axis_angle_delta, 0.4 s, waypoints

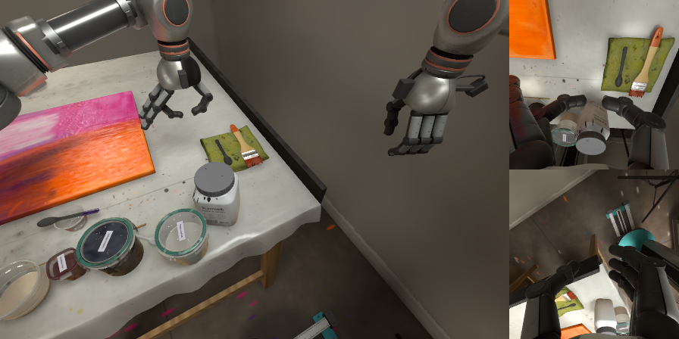R 499 -296 203, 0 0 -100, -99 -10 0, 44, tips 0 -32 145, 23 30 146, 0 30 146, -23 30 146. L 608 178 179, -2 5 -100, 43 -90 -5, 20, tips 0 20 129, 23 -102 129, 0 -18 131, -23 -103 129. Base. Camera 128 2 520, 66 1 -75, 1 -100 0

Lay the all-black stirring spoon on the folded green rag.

right position: 0.0 0.0 0.0; gripper: 4.4; thumb: 0.0 0.0 0.0; index: 0.0 0.0 0.0; middle: 0.0 0.0 0.0; ring: 0.0 -0.1 0.0
left position: -0.2 0.4 0.7; rotation: 0.35 0.94 0.05 0.4; thumb: 0.0 0.0 0.0; index: 0.0 0.1 0.1; middle: 0.0 0.0 0.0; ring: 0.0 0.1 0.1
base: 0.0 0.0 0.0
